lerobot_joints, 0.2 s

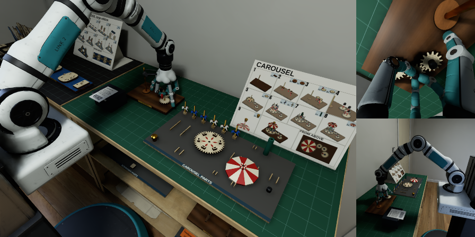R joints -2 47 87 0 46 16, 664 21 33, 0 0 -100, 97 -25 0, 10, tips 0 -13 132, 90 -29 145, 7 11 132, -8 10 133, -99 -32 140. Torso joints 683. Base. Camera -31 -570 644, 61 45 -65, 60 -80 1
{"j1.pos": -2.0, "j2.pos": 47.3, "j3.pos": 87.1, "j4.pos": 0.1, "j5.pos": 45.5, "j6.pos": 16.3, "grip.pos": 6, "thumb_x.pos": 0.0, "thumb_y.pos": -12.6, "thumb_z.pos": 131.8, "index_x.pos": 89.8, "index_y.pos": -29.1, "index_z.pos": 144.5, "middle_x.pos": 7.5, "middle_y.pos": 11.0, "middle_z.pos": 132.0, "ring_x.pos": -8.1, "ring_y.pos": 10.4, "ring_z.pos": 132.5, "little_x.pos": -99.3, "little_y.pos": -31.9, "little_z.pos": 140.5, "t1.pos": 683.3, "forward.pos": 0.0, "left.pos": 0.0, "turn_left.pos": 0.0}

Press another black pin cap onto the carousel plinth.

{"j1.pos": -2.0, "j2.pos": 47.1, "j3.pos": 87.1, "j4.pos": 0.1, "j5.pos": 45.6, "j6.pos": 16.3, "grip.pos": 0, "thumb_x.pos": 0.0, "thumb_y.pos": -8.6, "thumb_z.pos": 128.3, "index_x.pos": 89.5, "index_y.pos": -28.9, "index_z.pos": 144.7, "middle_x.pos": 5.0, "middle_y.pos": 6.6, "middle_z.pos": 129.0, "ring_x.pos": -5.1, "ring_y.pos": 5.9, "ring_z.pos": 129.0, "little_x.pos": -99.3, "little_y.pos": -31.8, "little_z.pos": 140.6, "t1.pos": 683.8, "forward.pos": -0.1, "left.pos": -0.1, "turn_left.pos": 0.0}
